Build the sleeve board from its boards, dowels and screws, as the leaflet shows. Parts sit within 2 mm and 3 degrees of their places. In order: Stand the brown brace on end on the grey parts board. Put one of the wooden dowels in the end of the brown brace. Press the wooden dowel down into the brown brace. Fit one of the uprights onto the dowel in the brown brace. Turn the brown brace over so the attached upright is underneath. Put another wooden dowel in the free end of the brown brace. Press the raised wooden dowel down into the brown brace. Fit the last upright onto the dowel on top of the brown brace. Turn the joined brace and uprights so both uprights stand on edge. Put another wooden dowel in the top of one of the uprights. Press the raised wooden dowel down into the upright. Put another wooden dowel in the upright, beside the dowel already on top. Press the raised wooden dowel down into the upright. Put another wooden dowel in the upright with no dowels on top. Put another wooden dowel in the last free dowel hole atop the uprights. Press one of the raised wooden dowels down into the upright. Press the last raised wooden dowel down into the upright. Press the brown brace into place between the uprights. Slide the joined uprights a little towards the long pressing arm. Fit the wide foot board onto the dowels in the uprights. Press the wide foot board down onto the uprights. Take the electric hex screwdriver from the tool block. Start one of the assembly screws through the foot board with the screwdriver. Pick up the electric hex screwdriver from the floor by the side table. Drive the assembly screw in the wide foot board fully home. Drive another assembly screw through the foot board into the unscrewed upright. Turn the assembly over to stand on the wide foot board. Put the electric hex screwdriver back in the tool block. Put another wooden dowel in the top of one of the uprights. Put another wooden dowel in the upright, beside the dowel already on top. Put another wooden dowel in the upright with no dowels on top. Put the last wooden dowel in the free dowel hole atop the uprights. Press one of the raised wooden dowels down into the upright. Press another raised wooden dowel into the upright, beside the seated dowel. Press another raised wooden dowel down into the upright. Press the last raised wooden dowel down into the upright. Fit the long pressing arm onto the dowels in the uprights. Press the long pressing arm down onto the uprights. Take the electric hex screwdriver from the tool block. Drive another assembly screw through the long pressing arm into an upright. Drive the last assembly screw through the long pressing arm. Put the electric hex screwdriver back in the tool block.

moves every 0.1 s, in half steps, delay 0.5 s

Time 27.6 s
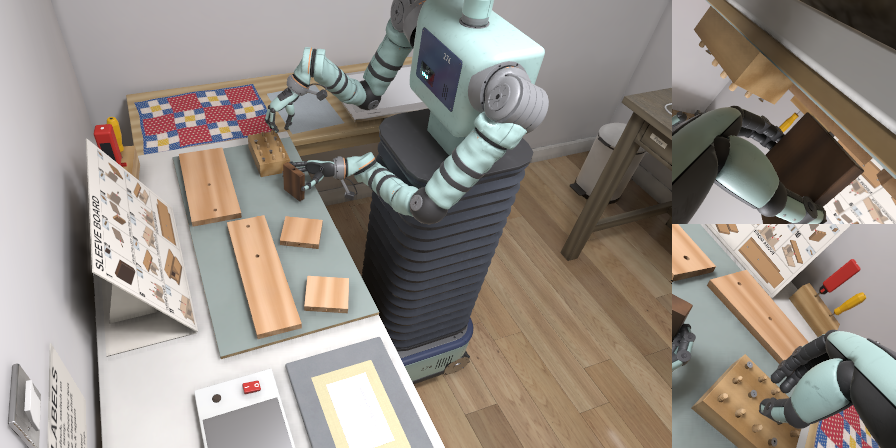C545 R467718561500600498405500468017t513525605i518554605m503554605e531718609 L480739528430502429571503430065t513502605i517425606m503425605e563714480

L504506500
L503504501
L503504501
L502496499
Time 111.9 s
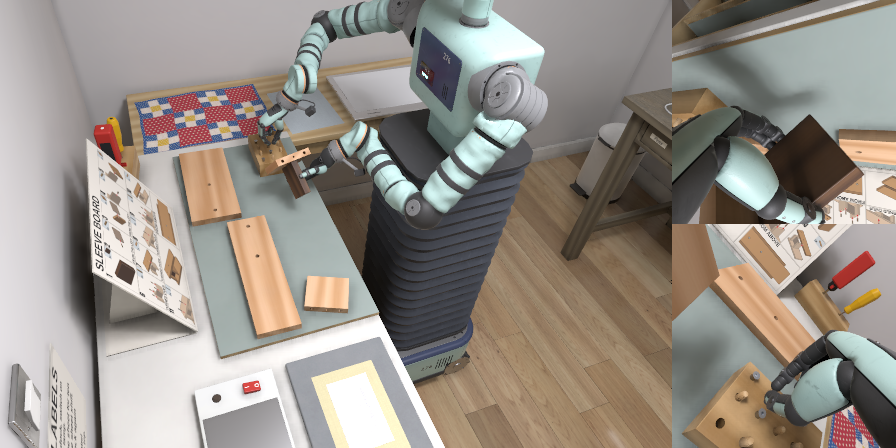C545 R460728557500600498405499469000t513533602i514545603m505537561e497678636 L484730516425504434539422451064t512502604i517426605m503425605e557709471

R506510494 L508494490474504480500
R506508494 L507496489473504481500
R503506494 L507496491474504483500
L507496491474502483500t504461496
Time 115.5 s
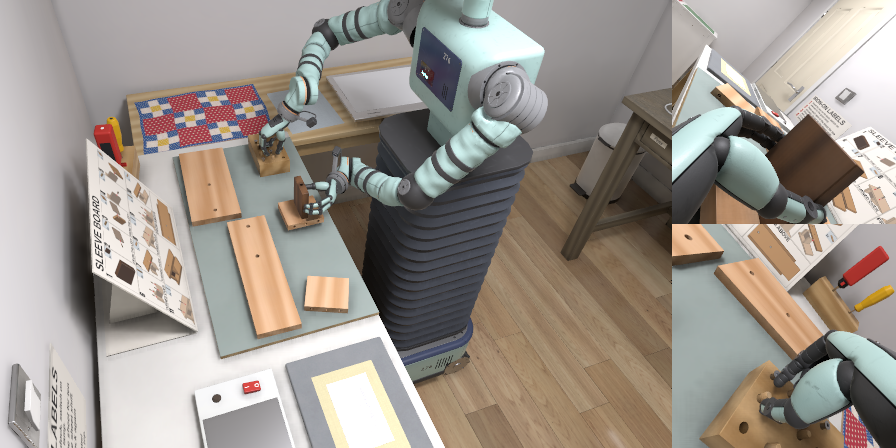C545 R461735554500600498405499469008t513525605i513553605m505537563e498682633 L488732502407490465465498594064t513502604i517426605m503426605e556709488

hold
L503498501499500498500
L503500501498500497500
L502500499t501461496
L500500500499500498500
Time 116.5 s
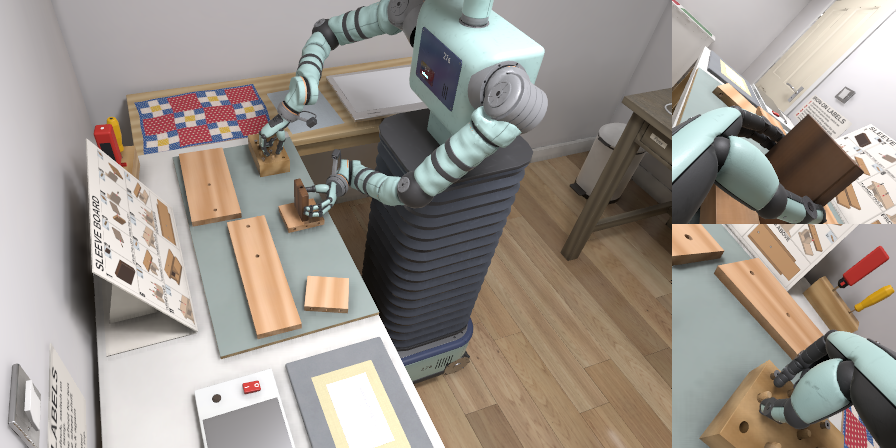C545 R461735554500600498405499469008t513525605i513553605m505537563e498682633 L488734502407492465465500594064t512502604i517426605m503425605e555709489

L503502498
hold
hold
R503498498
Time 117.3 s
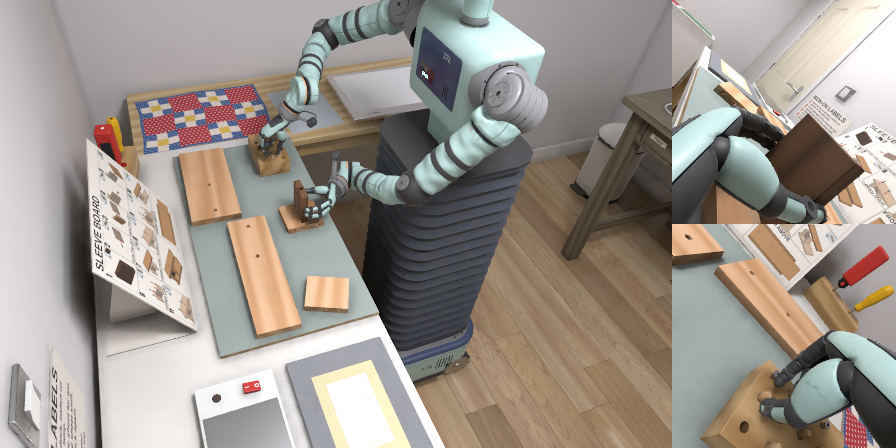C545 R461735554500600498405499469008t513525605i513553605m505537563e498682633 L488735502407491465465500594064t514502604i517426605m503426605e555709490

R503506498
R503504498
R502502499
hold
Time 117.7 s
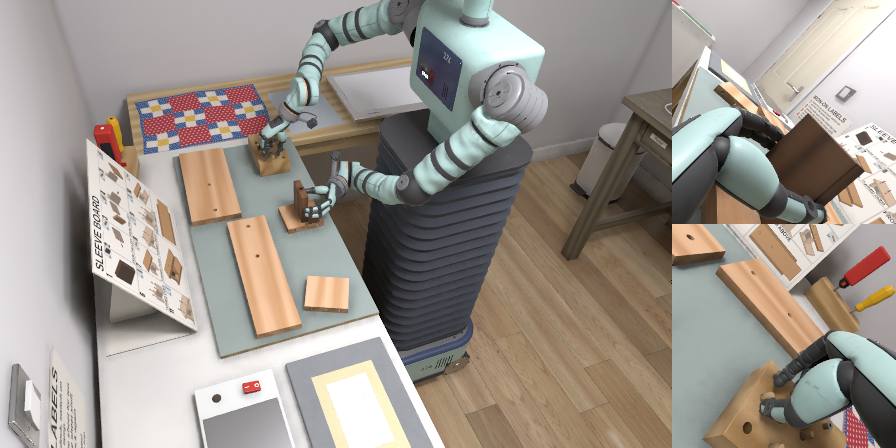C545 R462736554500600498405499469008t513525605i513553605m505537563e498683633 L488735502407492465465500594064t514502604i517426605m503426605e555709490

hold
hold
Rt500502500i500498500
Rt500506500i500495500 Lt498461495m501514498
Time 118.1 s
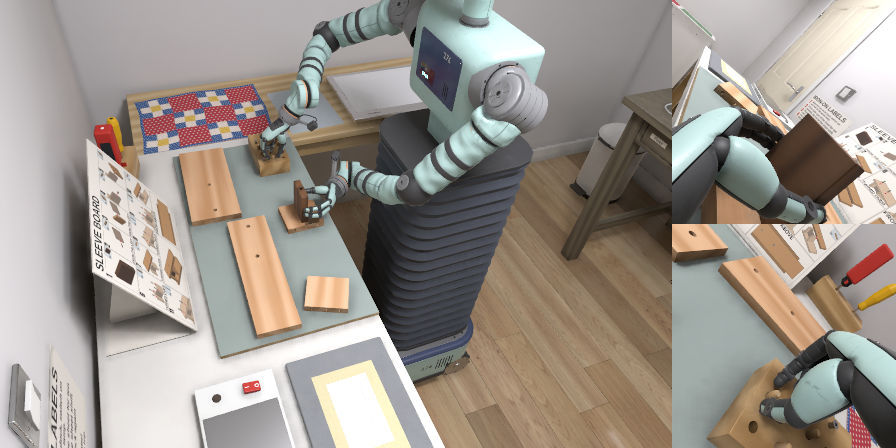C545 R462737553500600498405499469008t513525605i513553605m505537563e499684633 L488735502407492465465500594064t514502604i517426605m503425605e555709490

hold
Rt500505500i501494500
Rt500505500i501494500
Rt500505500i501494500
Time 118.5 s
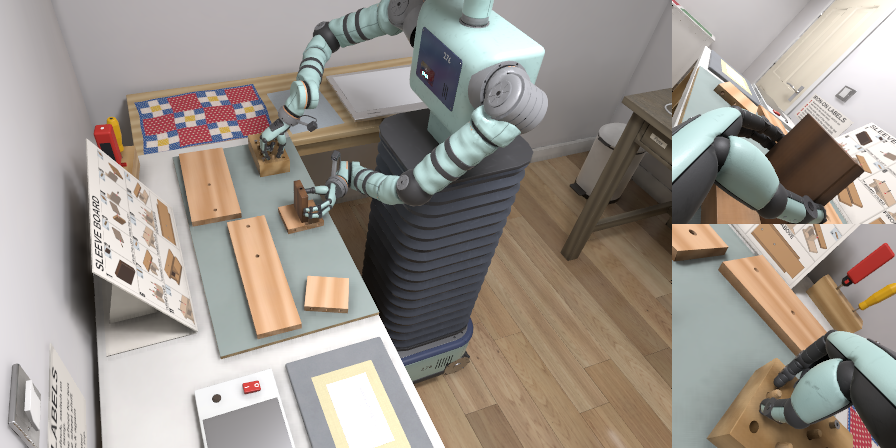C545 R462737554500600498405499469008t513525605i513553605m505537563e499684633 L488735502407492465465500594064t514502604i517426605m503425605e555709490

Rt500503499i500497499
Rt501506497i501493497m500500498
Rt501509496i502490495m500500497
Rt501509497i501494497
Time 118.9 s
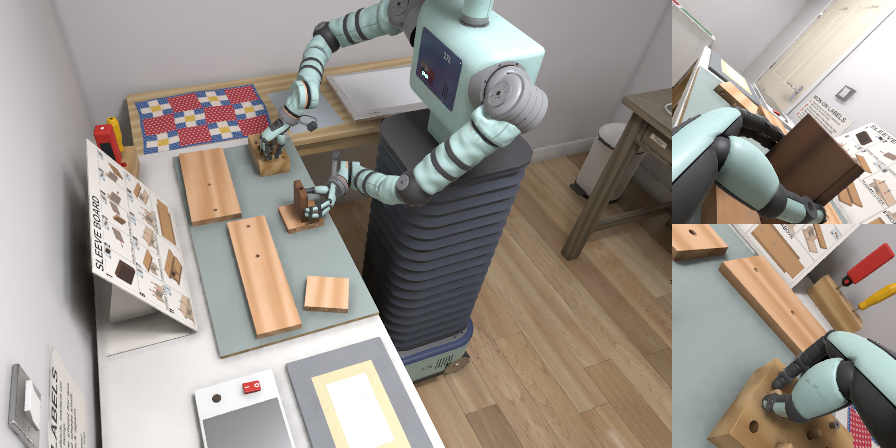C545 R462737554500600498405499469000t513530605i513548606m505537563e499684633 L488735502407492465465500594064t513502604i517426605m504425605e555709490

R503498501t500509497m500500497 Lt497461495i500526496
Rt499504498m500500497
Rt500505498i501495498
Rt499495501i500502501m500500503
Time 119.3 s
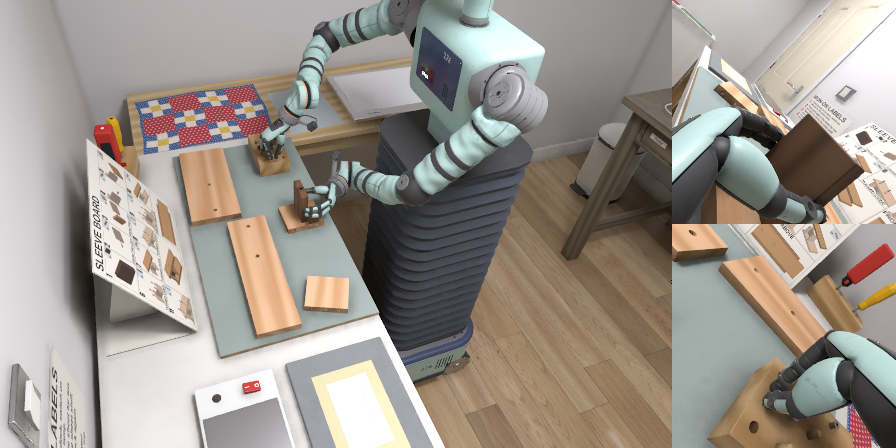C545 R462737553500600498405499469000t513531605i514544606m505537562e499684632 L488735502407492465465500594064t513502604i517426605m504425605e555709490

Rt499496501i500501501m500500505
Rt499501500i500498499m500500504
Rt500507498i501493497m500500499
Rt500510497i501492496
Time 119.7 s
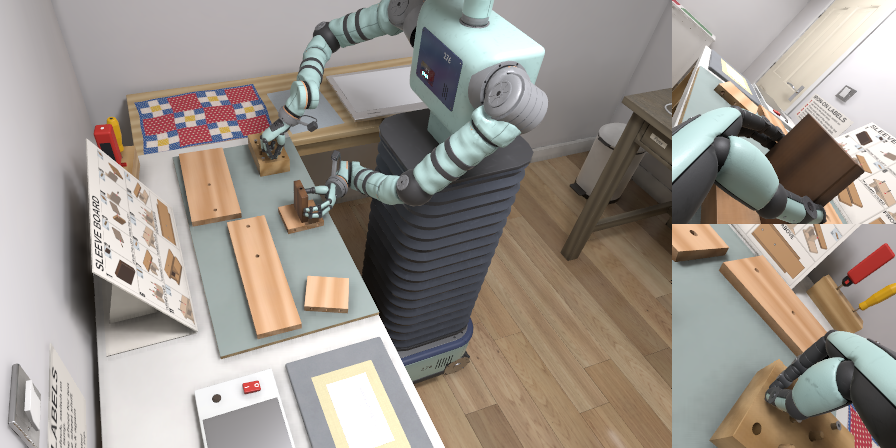C545 R462737553500600498405499469000t514535603i514542604m505537558e499684633 L488735502407492465465499594064t513502604i518426605m504425605e555709490

Rt501509497m500500497
Rm500500497
hold
Rm500500497
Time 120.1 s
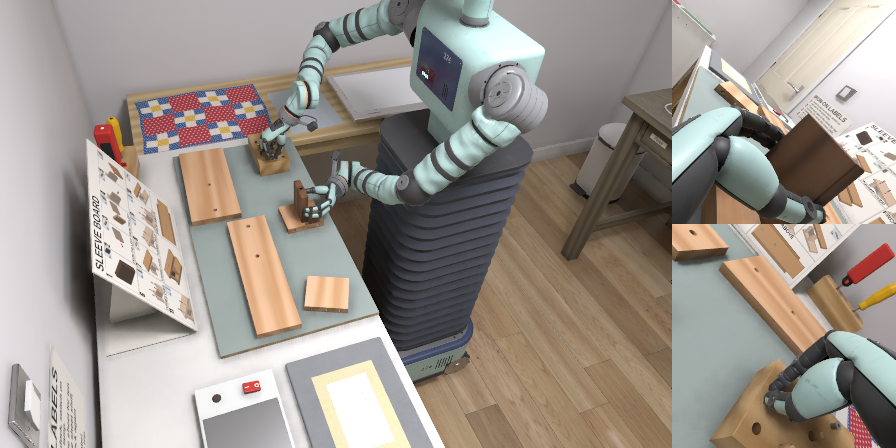C545 R462737553500600498405499469000t513533604i514542604m505537561e499684633 L488735502407492465465499594064t513502604i518426605m504425605e555709490

hold
Rm500500497
hold
Rm500500498
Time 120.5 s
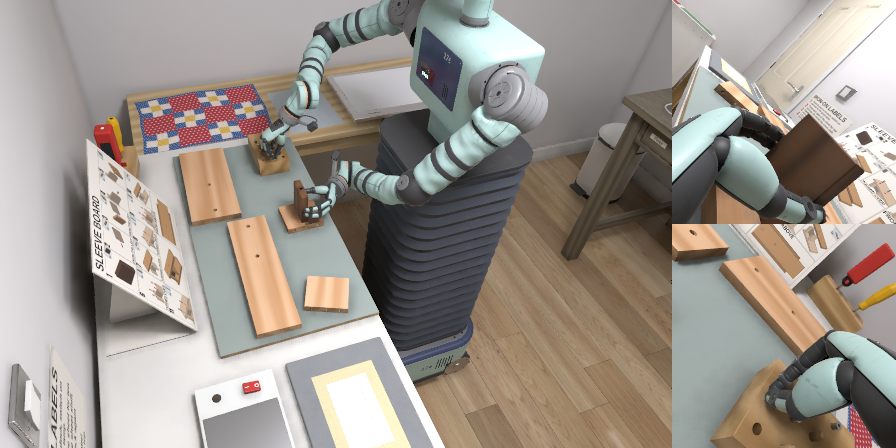C545 R462737553500600498405499469000t513534603i514542604m505537558e499684633 L488735502407492465465499594064t513502604i518426605m504425605e555709490

Rm500501498
hold
hold
hold
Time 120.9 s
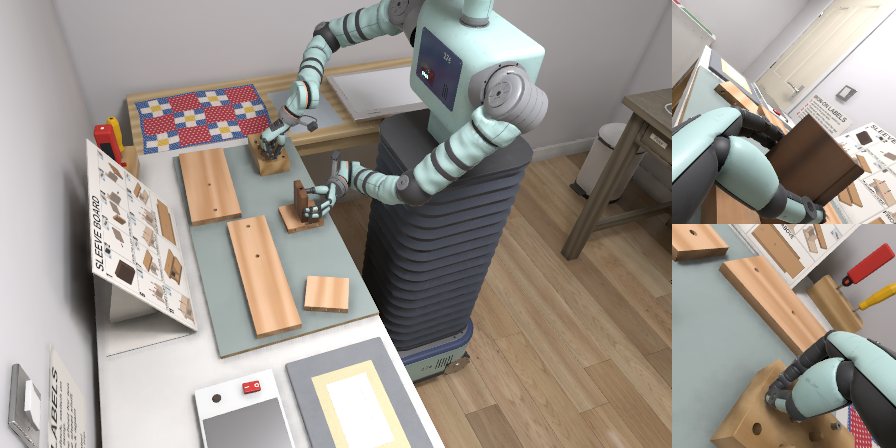C545 R462737553500600498405499469000t513534603i514542604m505537555e499684633 L488735502407492465465499594064t513502604i518426605m504425605e555709490

hold
hold
hold
hold
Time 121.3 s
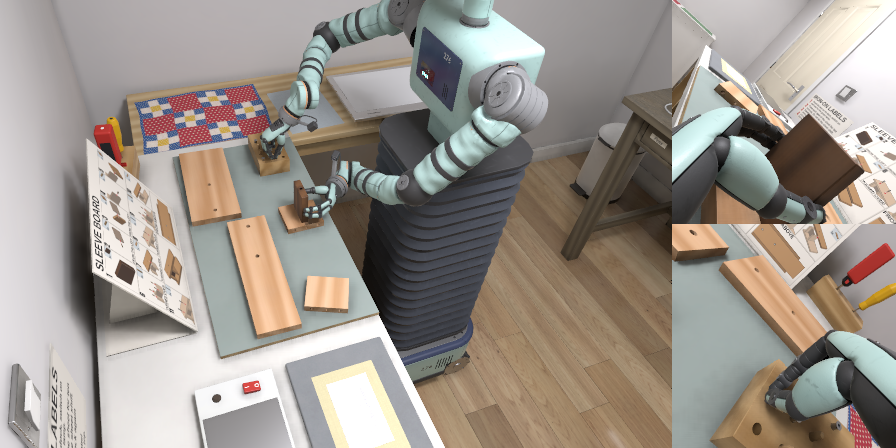C545 R462737553500600498405499469000t513534603i514542604m505538553e499684633 L488735502407492465465499594064t513502604i518426605m504425605e555709490

hold
hold
hold
Rt500505499i500497499m500500502
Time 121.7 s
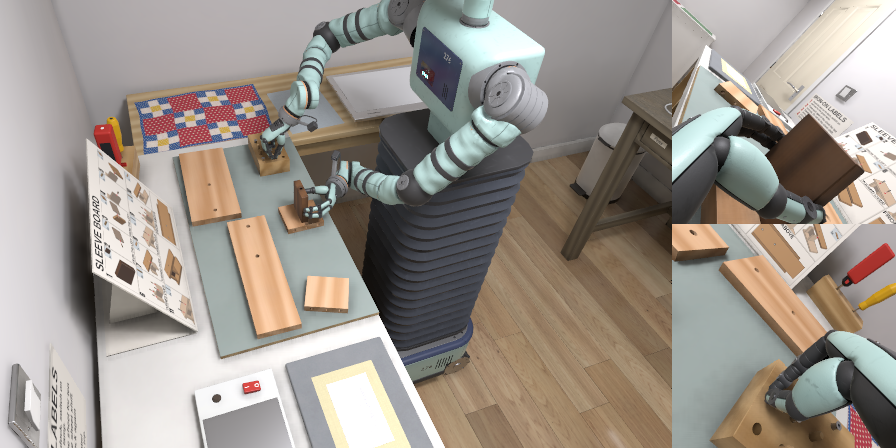C545 R462737553500600498405499469000t513534603i514542604m505538553e499684633 L488735502407492465465499594064t513502604i518426605m504425605e555709490

Rt499500500i500502500m500499504
Rt500495501i499507501m500498505 Lt496461495i500526497
Rt500489501i499512501m500499505
Ri499513501m500500504
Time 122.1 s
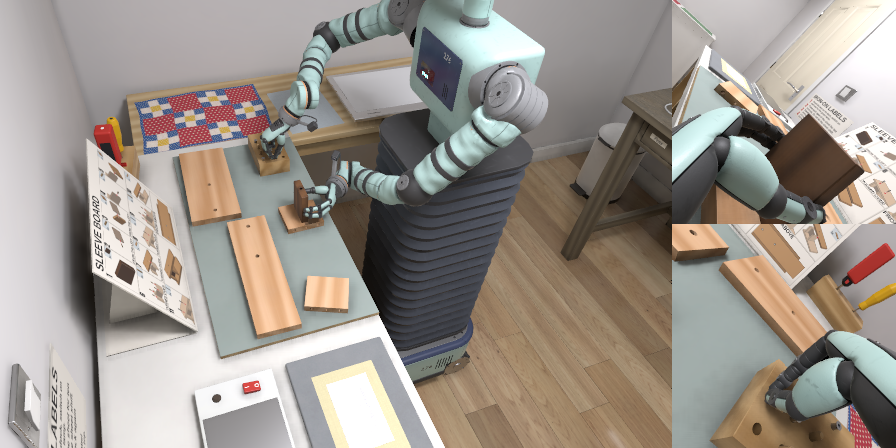C545 R462737553500600498405499469000t513534603i514542604m505538553e499684633 L488735502407492465465499594064t513502604i518426605m504425605e555709490

Rm500501503
Ri500504500m500500502
Rm500500502
Ri500499500
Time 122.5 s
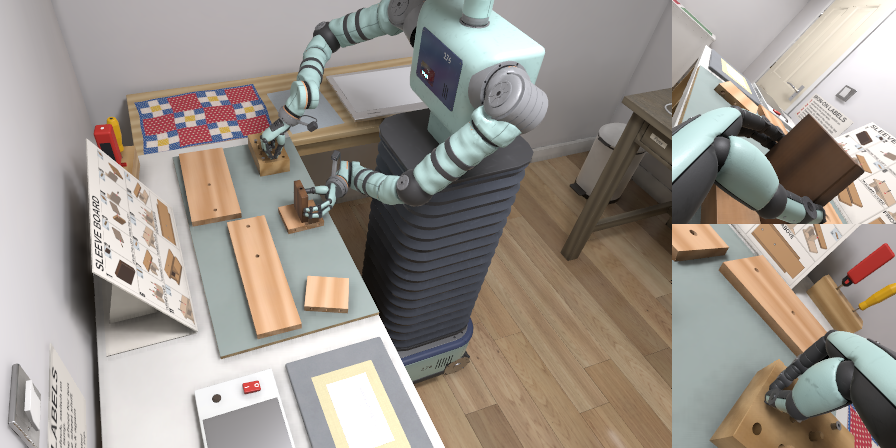C545 R462737554500600498405499469000t513532604i514546604m505536557e499684633 L488735502407492465465499594064t513502604i518426606m504425605e555709490

hold
Ri499499500m500500501
hold
hold
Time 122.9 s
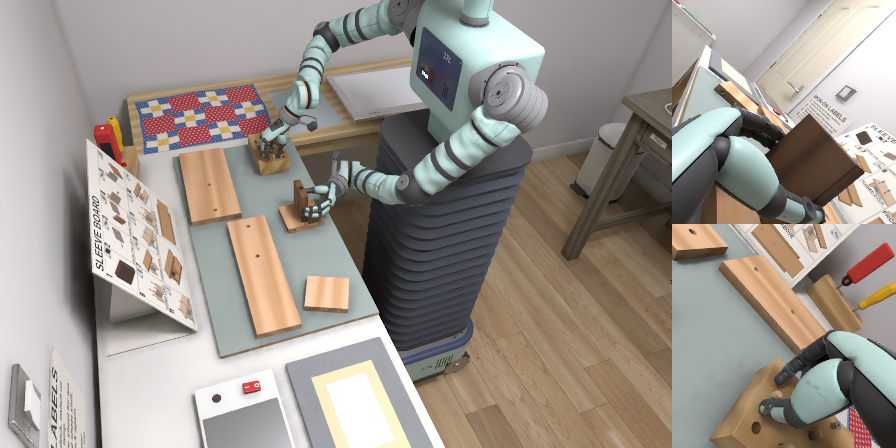C545 R462737554500600498405499469010t513523605i513556605m505537561e499684633 L488735502407491465465499594064t512502604i519426606m504425605e555709490

hold
hold
hold
hold
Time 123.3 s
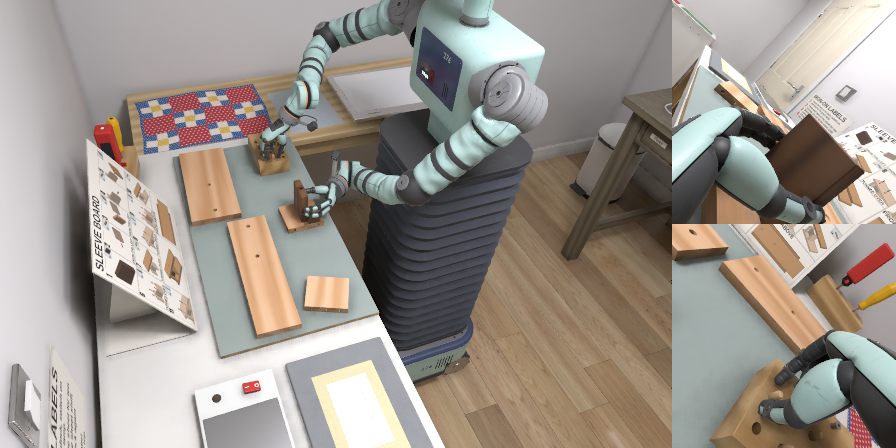C545 R462737554500600498405499469010t513523605i513556605m505536562e499684633 L488735502407491465465499594064t512502604i519426606m504425605e555709490

hold
hold
Lt498461495
hold
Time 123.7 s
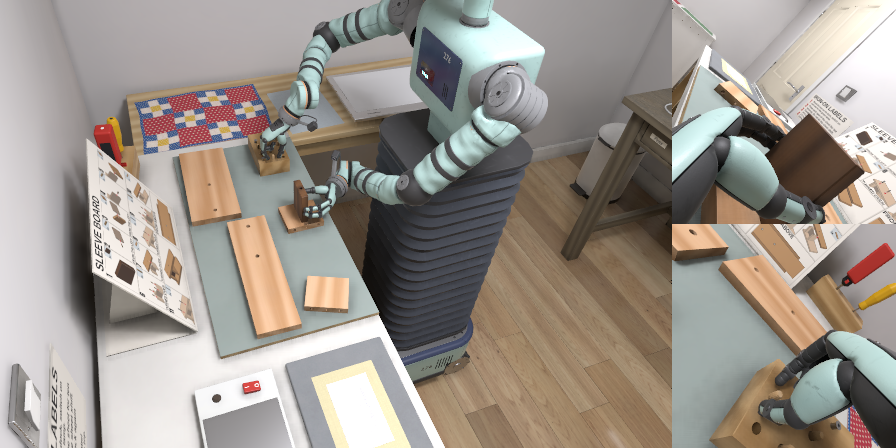C545 R462737554500600498405499469010t513523605i513555605m505536562e499684633 L488735502407491465465499594064t512502604i519426606m504425605e555709490

hold
hold
hold
hold
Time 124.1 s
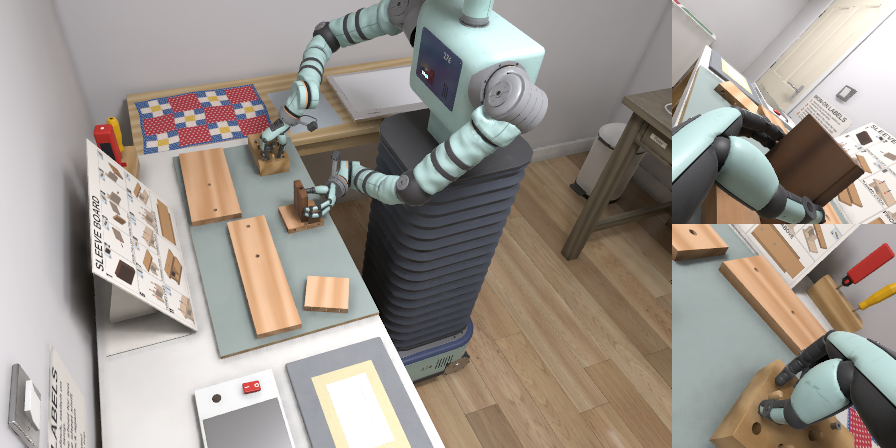C545 R462737554500600498405499469010t513523605i513555605m505536562e499684633 L488735502407491465465499594064t512502604i519426606m504425605e555709490

hold
hold
R502498503
R503498505
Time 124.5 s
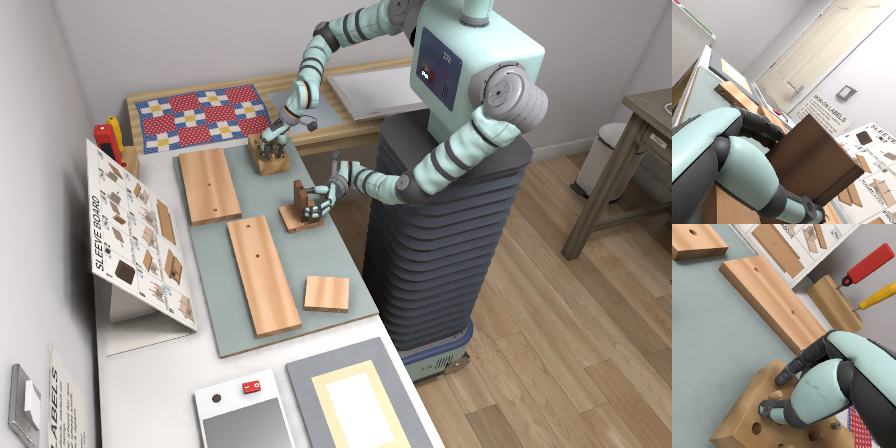C545 R462737554500600498405499469010t513523605i513555605m505536562e499684633 L488735502407491465465499594064t513502604i519426606m504425605e555709490

R502498503
hold
hold
hold
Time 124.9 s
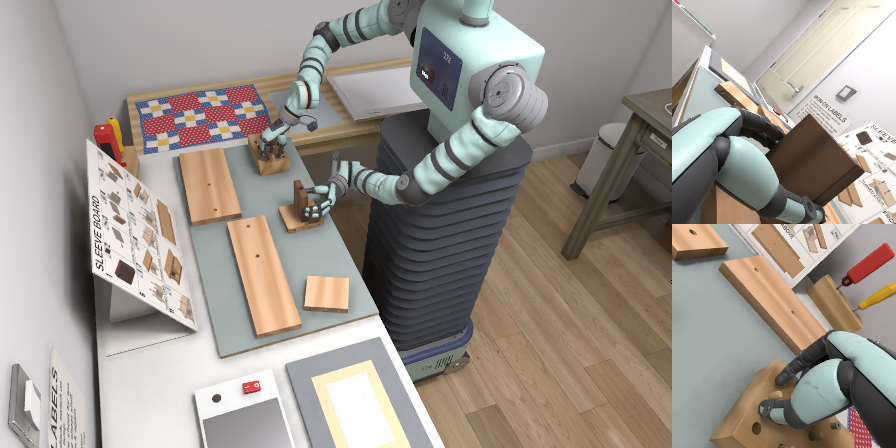C545 R462738554500600498405499469010t513523605i513555605m505536562e499684633 L488735502407491465465499594064t513502604i519426606m504425605e555709490

hold
Rt499500499
hold
R503496498
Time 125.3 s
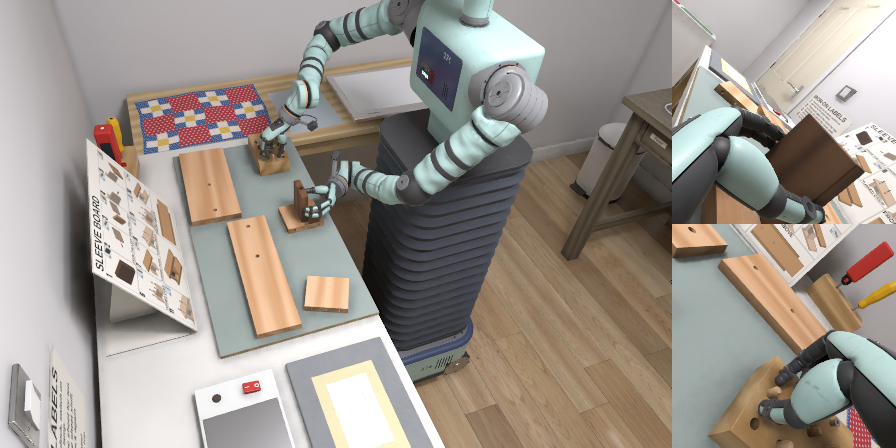C545 R462738555500600498405499469010t513523605i513555605m505536562e499684633 L488735502407491465465499594064t513502604i519426606m504425605e555709490

R503494498
hold
Rt500500501
Lt499461495
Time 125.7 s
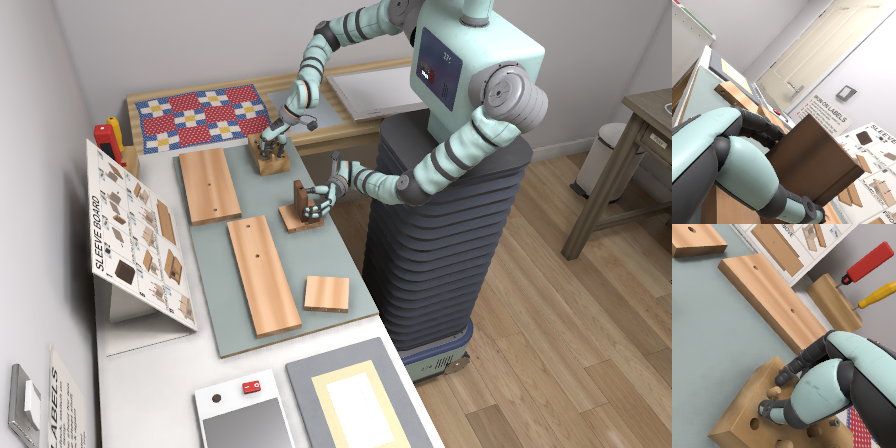C545 R462738555500600498405499469010t513523604i513555605m505536562e499684633 L488735502407491465465499594064t513502604i519426606m504425605e555709490

hold
Rt500501500i500499500
Rt500506500i500495500
hold
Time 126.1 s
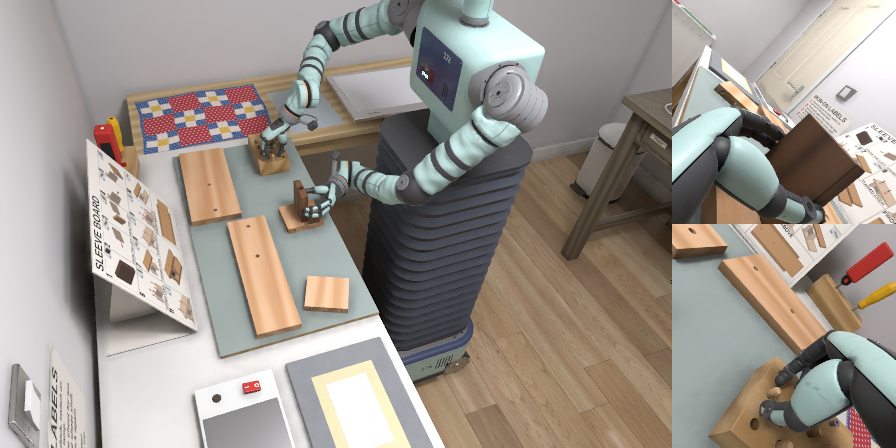C545 R462737554500600498405499469010t512523604i513555605m505536562e499684633 L488735502407491465465499594064t513502604i519426606m504425605e555709490

Rt500506500i500495500
Rt500506500i500495500
Rt500505500i500495500
Rt500505500i500495500
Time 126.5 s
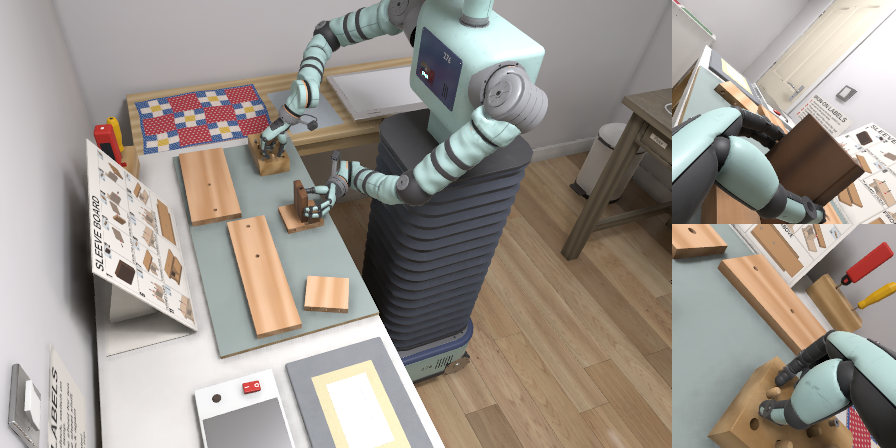C545 R462737554500600498405499469009t512524605i513554605m505536562e499684633 L488735502407492465465499594064t513502604i519426606m504425605e555709490

Rt500503499i500497499
Rt501507497i501494497m500500499
Rt502511496i502490496m500500497
Rt502511496i502489496
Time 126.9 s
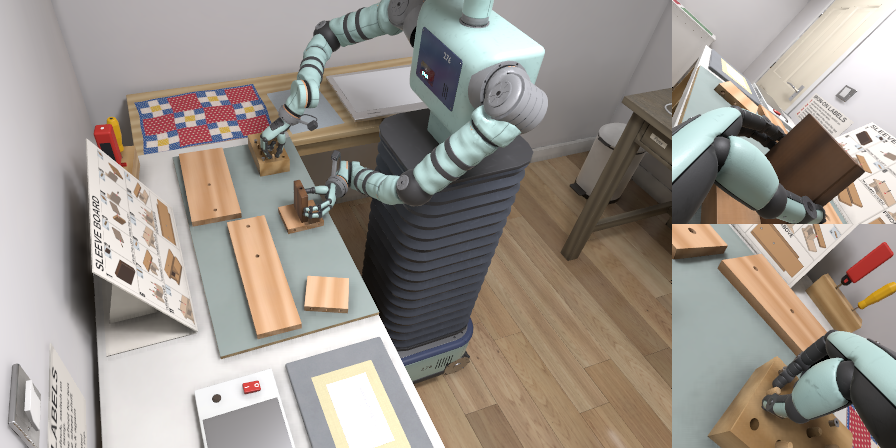C545 R462737554500600498405499469000t512530605i513549606m505537562e499684633 L488735502407492465465499594064t513502604i519426606m504425605e555709490

Rt501511496m500500497
Rm500500497
hold
Rm500500497
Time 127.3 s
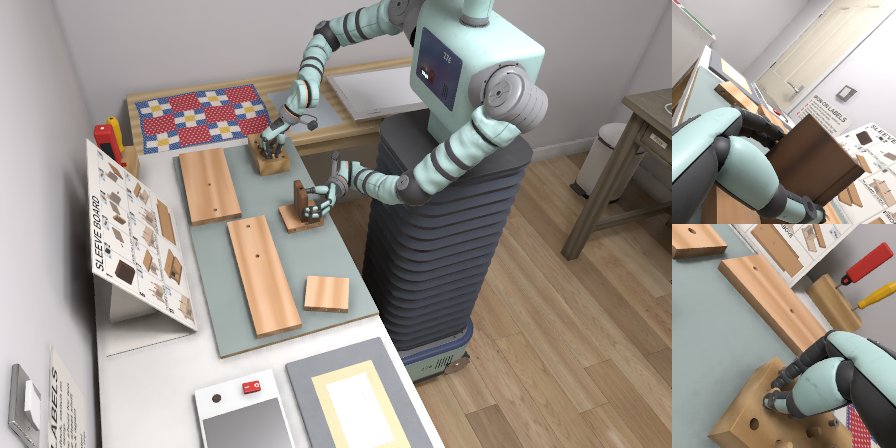C545 R462737554500600498405499469000t512532605i513548605m505537562e499684633 L488735502407492465465499594064t513502604i519426606m504425605e555709490

hold
hold
Rm500500498
hold
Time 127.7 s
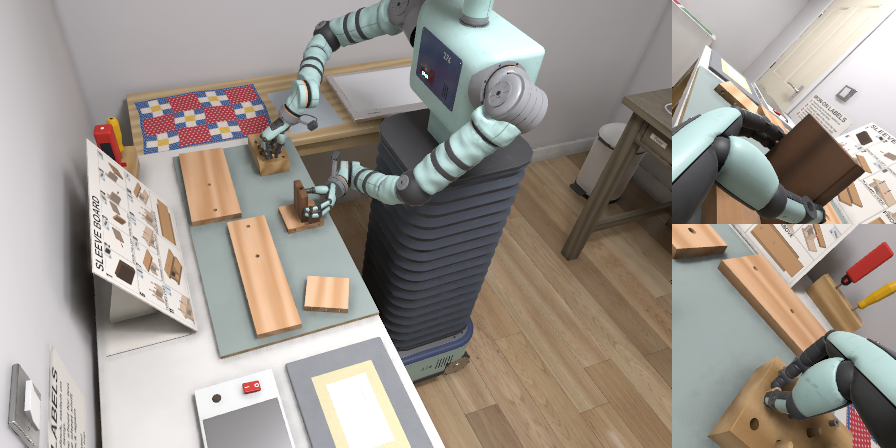C545 R462737554500600498405499469000t512533604i514548605m505537558e499684633 L488735502407492465465499594064t513502604i519426606m504425605e555709490

hold
Rm500501498
hold
Rt502509497
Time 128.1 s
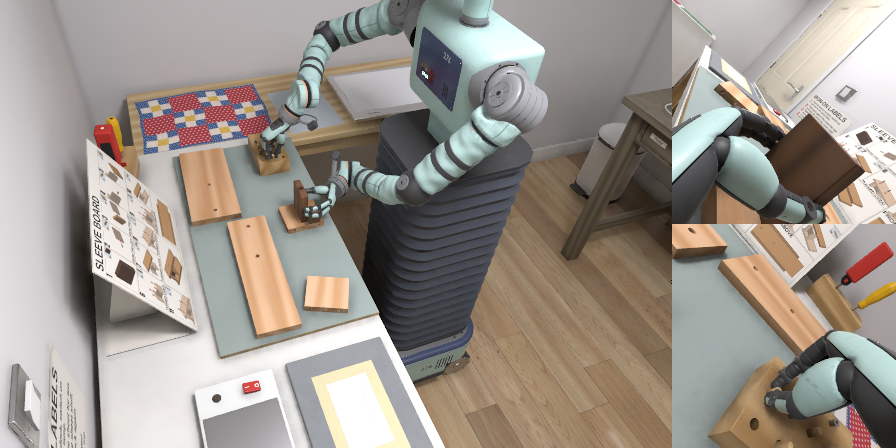C545 R462737554500600498405499469000t512533604i514548605m505537556e499684633 L488735502407492465465499594064t513502604i519426606m504425605e555709490

Rt502506498i501492497m500500499
Rt501504499i500495498m500499500
Rm500499501
Rm500499502
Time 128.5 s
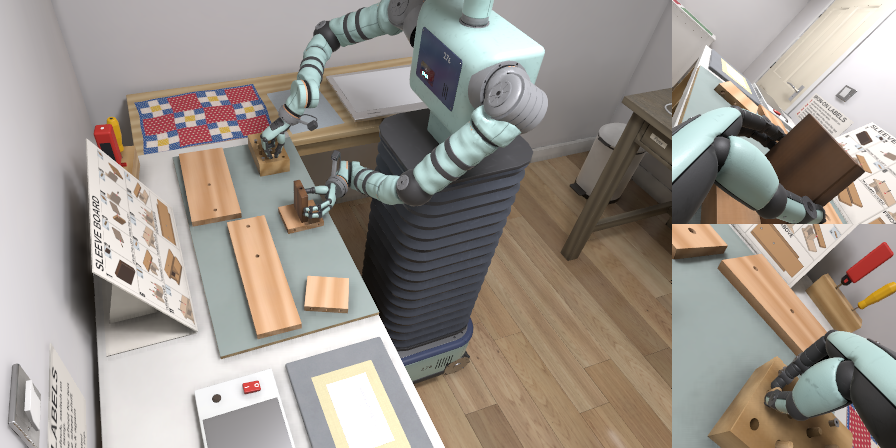C545 R462737554500600498405499469000t512533604i514548605m506537554e499684633 L488735502407492465465499594064t513502604i519426606m504425605e555709490

Rm500500502
Lt500461495
hold
hold
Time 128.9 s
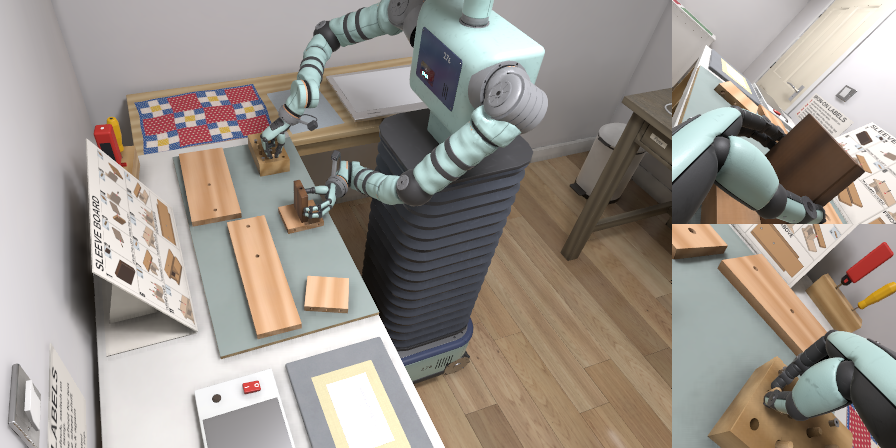C545 R462737554500600498405499469000t513532605i513548605m506537553e499684633 L488735502407492465465499594064t513502604i519426606m504425605e555709490

hold
hold
hold
hold
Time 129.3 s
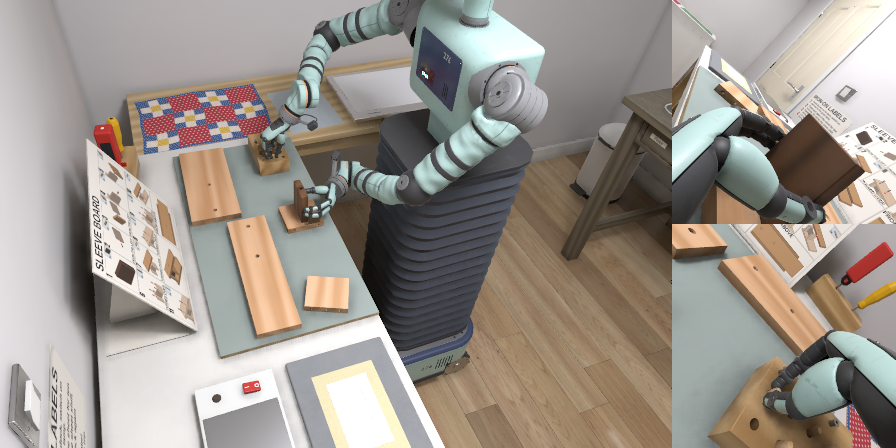C545 R462737554500600498405499469000t513531605i513548605m506537555e499684633 L488735502407492465465499594064t513502604i519426606m504425605e555709490

hold
hold
hold
hold
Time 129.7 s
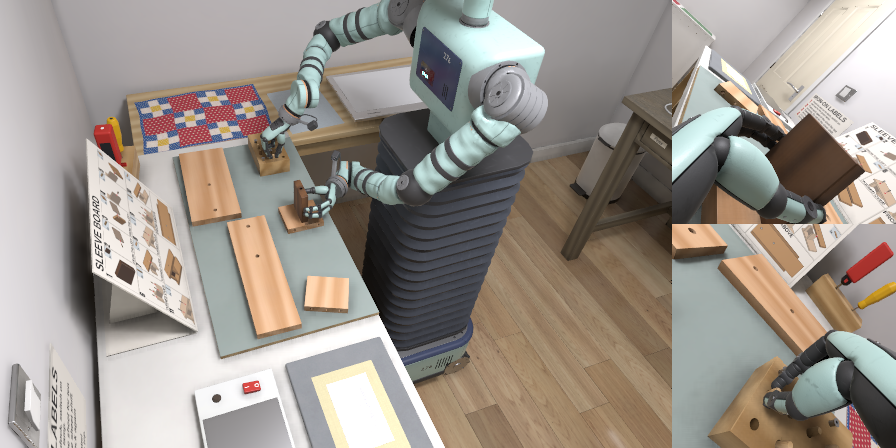C545 R462737554500600498405499469000t513531605i513548605m506537555e499684633 L488735502407492465465500594064t513502604i519426606m504425605e555709490

hold
hold
hold
hold
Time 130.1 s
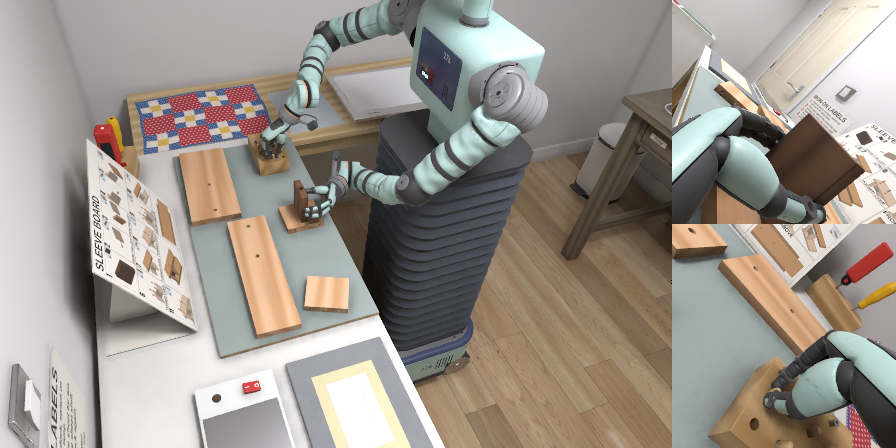C545 R462737554500600498405499469000t513531605i513548605m506537555e499684633 L488735502407492465465500594064t513502604i519426606m504425605e555709490

R502494499
R501492497e493492500
R503488498
R504486500
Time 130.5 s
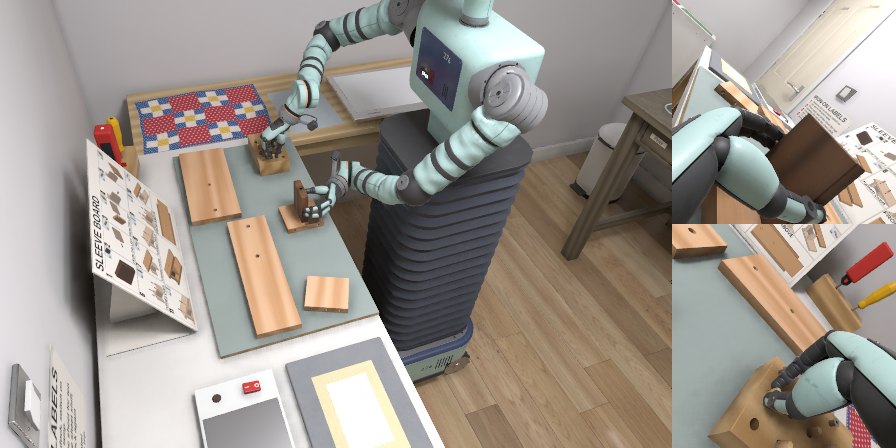C545 R462737554500600498405499469000t513531605i513548605m506537555e499684633 L488735502407492465465500594064t513502604i519426606m504425605e555709490

R502484499
R502484499
R503486498
R502486496
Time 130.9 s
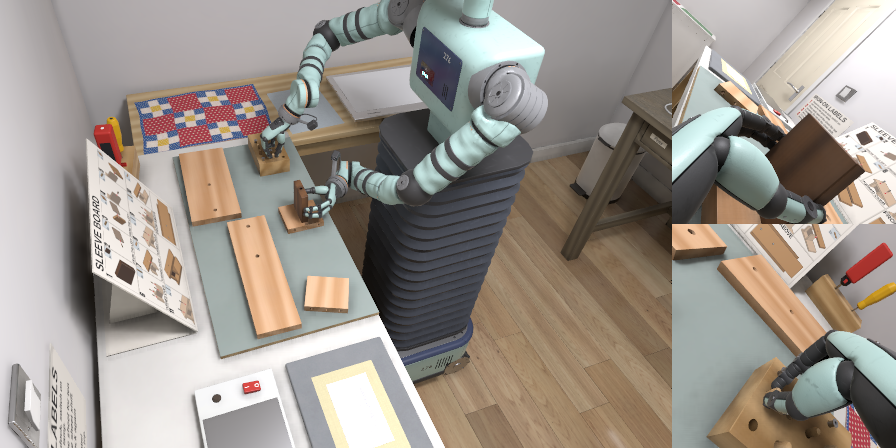C545 R462736554500600498405499469000t513531605i513548605m506537555e498682633 L488735502407492465465500594064t513502604i519426606m504425605e555709489

R501482497
R501476497
R505464493
R510452485
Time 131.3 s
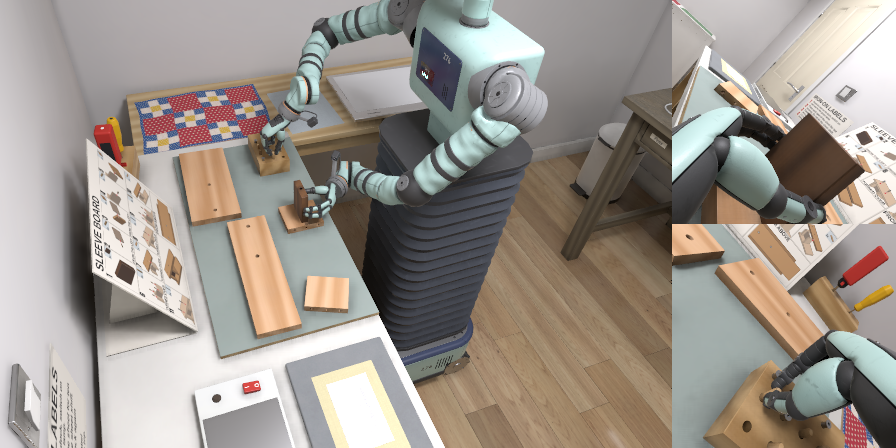C545 R462734554500600498405499469000t513531605i513548605m506537555e498681634 L488735502407492465465500594064t513502604i519426606m504425605e555709489

R515444475
R521440465
R524446454
R526458445
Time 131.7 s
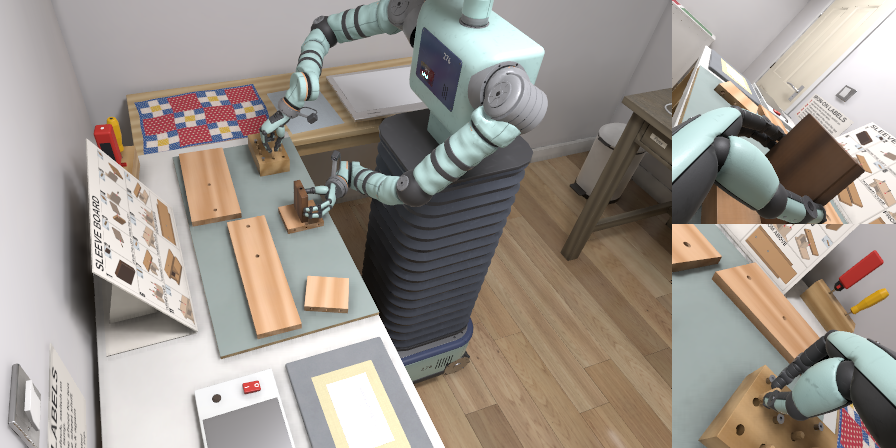C545 R462728554500600498405499469000t513531605i513548605m506537555e496679633 L488735502407492465465500594064t513502604i519426606m504425605e555709489

R530476436
R532492432
R531496431t501506498i501495499m500500501e484510428
R529494432t501507497i501494498
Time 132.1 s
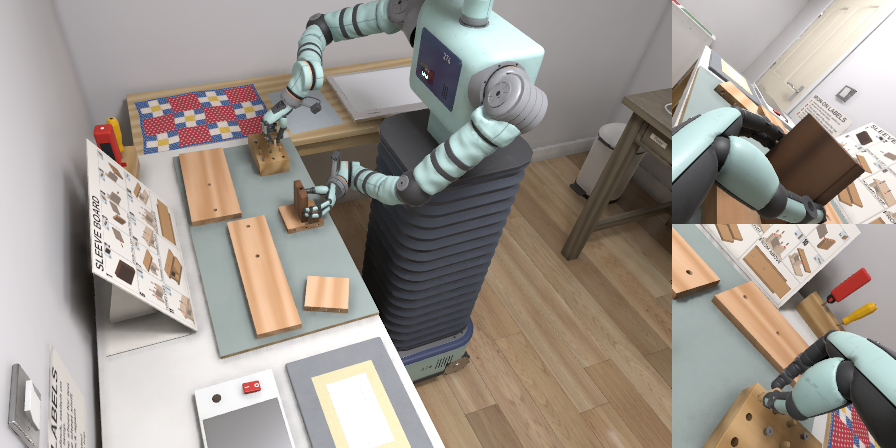C545 R466717546500600498405499469000t513532605i513548605m506537555e491677627 L488735502407492465465500594064t513502604i519426606m504425605e555709489

R531494431t501508497i501493498m500500499
R533496430t501508497i501491497
R534496431t501509497i502490497m500500498
R532496432t501510497i502489496m500501498
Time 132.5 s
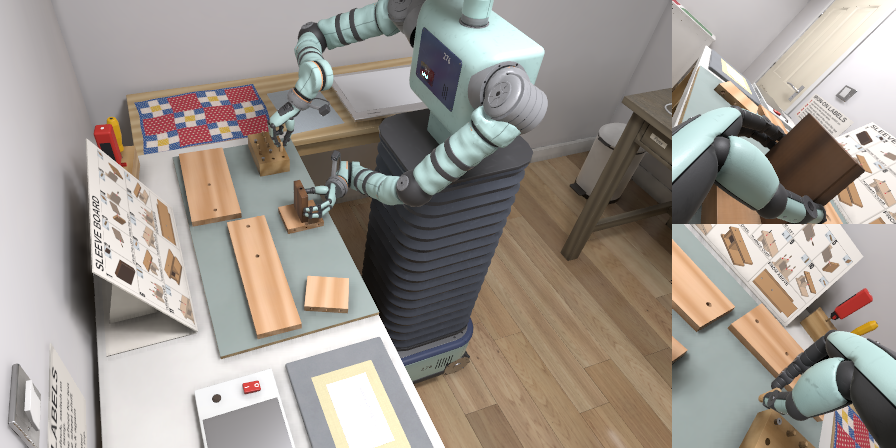C545 R472714532500600498405499469000t513532605i513548605m506537555e487679612 L488735502407492465465500594064t513502604i519426606m504425605e555709489

R527500440i502490496
R523508452
R517512469t501511496
R510510482
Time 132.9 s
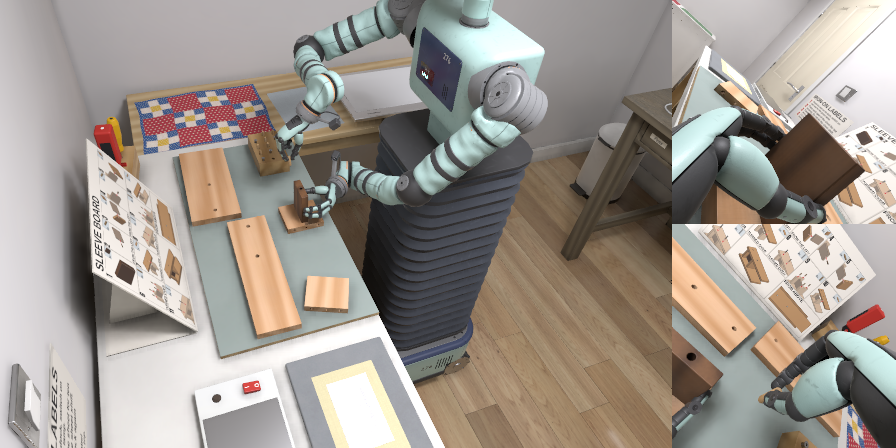C545 R479714516500600498405500469000t513532604i513547605m506537554e486681595 L488735502407492465465499594064t513502604i519426606m504425605e555709490

R507504491t502509497i501492497
Rt501504499i500496499
R503498501t500498501i499503501m500498509
Rt500501501i500499501 L502496499500500500500
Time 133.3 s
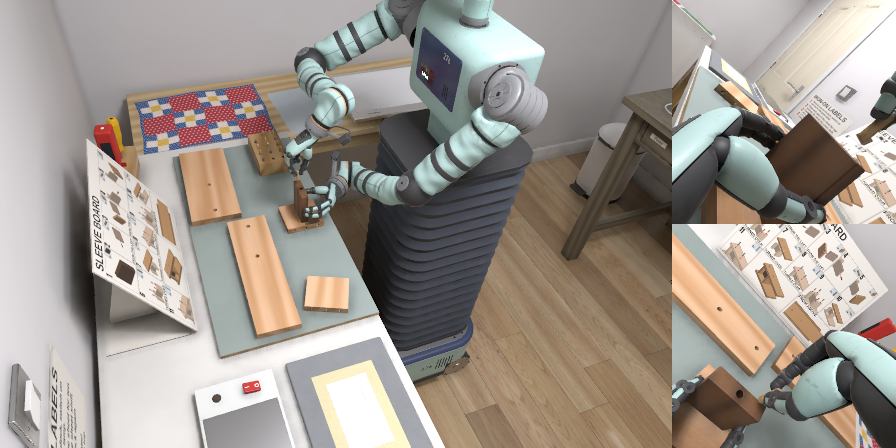C545 R483715506500600498405500469000t513532604i514547605m506538553e488683583 L488735502407492465465499594064t513502604i519426606m504425605e555709490

R502496499t500502501
Ri500497500
Rt500503499i500497499
Rt501508497i501492497m500500499
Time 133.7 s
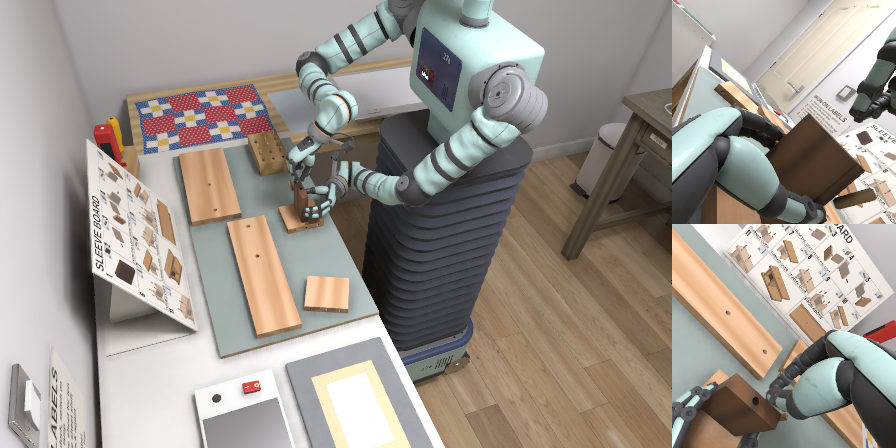C545 R484717505500600498405499469000t513535603i514544604m506538553e489683583 L488735502407492465465499594064t513502604i519426606m504425605e555709490

Rt501512496i502488496m500500497
Rt501512496 L503498501t499469498i498521498m501511499
Ri502489496m500500497 Lt499488501i499508500m500504500
Ri502488495m500500497 Lt500501500i500499500m500499500
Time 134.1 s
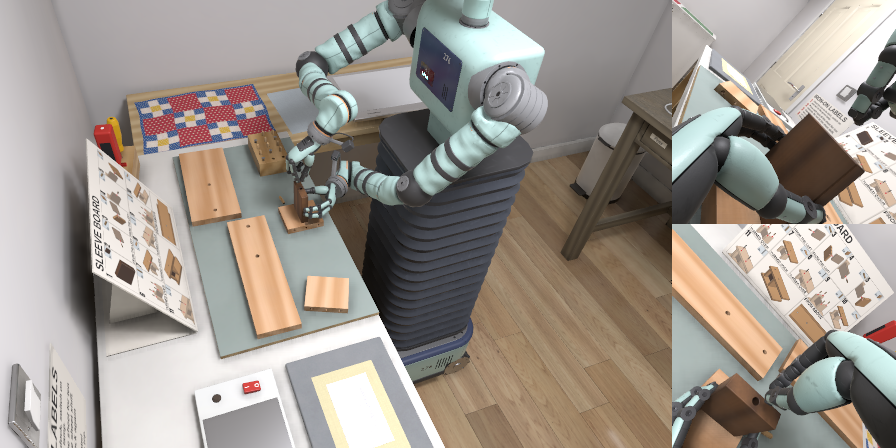C545 R484716504500600498405499469000t513535605i514545606m506536562e489683583 L488735502407492465465499594064t513502604i519426606m504425605e555709489

Ri502489496 Lt500501500i501499500
R503498501t502512496i502489496m500500497 Lt500501500i501499500m500498500
Lt500501500i500498500m500498500
Rt502510497i502490497m500500498 Lt500504500i500494500m500494500
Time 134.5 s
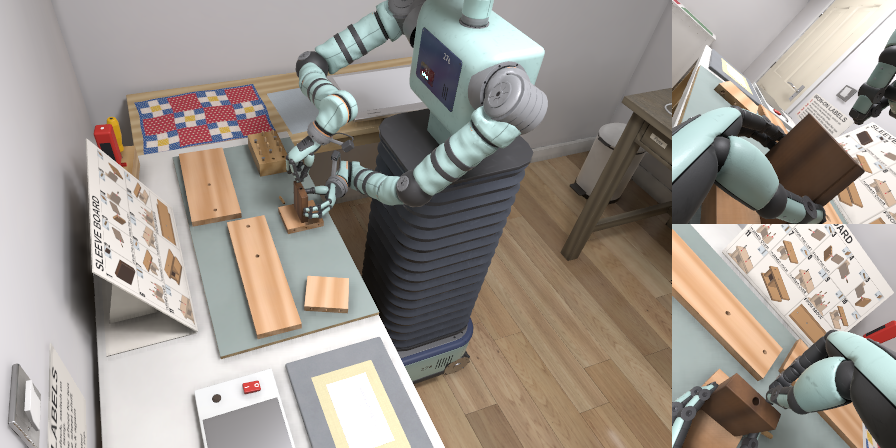C545 R484716504500600498405499469000t512536605i514544606m506536559e489683583 L488735502407492465465499594064t513502604i518426606m504425606e555709489

Rt501507497i501492497m500501499 Lt500507499i500489499m500488500
Rt502506498i501493498m500501501 Li500489499
Rt502504499i500497499m500500502 Lt500503499
Rt501503499i499500500m500500504
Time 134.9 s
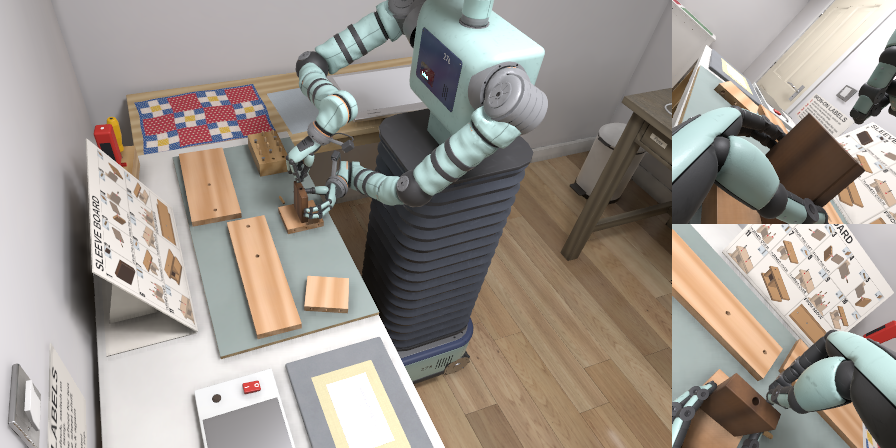C545 R484717504500600498405499469000t512536605i514544606m506536556e489683583 L488735502407492465465499594069t513504604i519423606m504423606e555709490

Rt501503499m500500505 Li499500500
Rt501507498i500496499 Lt499500500
Rt501511497i501491497m500500501
Ri502491497m500500498
